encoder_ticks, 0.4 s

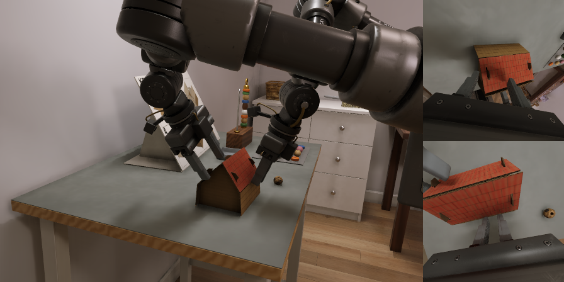R joints 120 -16 -114 113 -60 -3 30, 424 61 60, 35 4 -94, 13 -99 0, 19. L joints 107 32 -111 95 -57 42 161, 503 148 102, -30 -46 -84, 7 -89 46, 63. Torso joints 617. Camera 112 774 346, 51 -82 -25, -84 -54 4
3409,1867,751,3338,1364,2010,2390,19,3266,2415,785,3128,1399,2522,3879,63,617

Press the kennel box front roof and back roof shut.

3406,1865,748,3335,1364,2010,2387,19,3288,2438,814,3187,1391,2502,3919,63,616
